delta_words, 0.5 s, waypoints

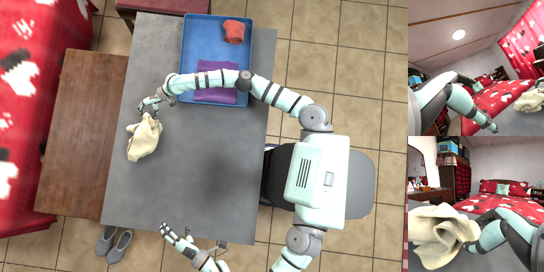R -252 1203 236, -22 70 -68, -98 -18 13, 33, tips 13 16 105, 18 62 105, 3 62 105. L -99 962 -198, -43 70 57, 73 64 -23, 81, tips 13 10 103, 18 -89 104, 4 -89 105. Base. Camera 2034, 0 99 12, 100 0 0

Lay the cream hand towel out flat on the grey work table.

R left 1 up 1 close 17t500509500i500490500m500490500 L right 0t500499500i500500500m500500500 B500500500
